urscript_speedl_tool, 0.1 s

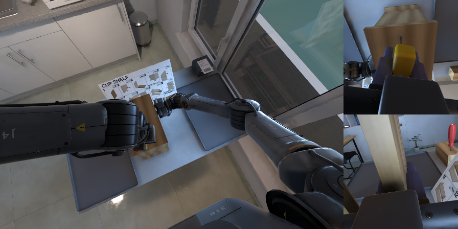R -149 742 259, -93 -1 -37, -37 0 93, 20. L -98 538 87, 0 100 0, -100 0 -10, 26. Base. Camera 962, 0 94 33, 100 0 0

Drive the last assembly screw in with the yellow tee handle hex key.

speedl(in_tool([0.000, 0.000, 0.000, 0.00, 0.00, 0.00]), a=5) # right
rq_move(255) # right
speedl(in_tool([-0.003, -0.002, 0.000, 0.00, 0.00, -2.05]), a=5) # left
rq_move(255) # left
set_base([0.000, 0.000, 0.00])
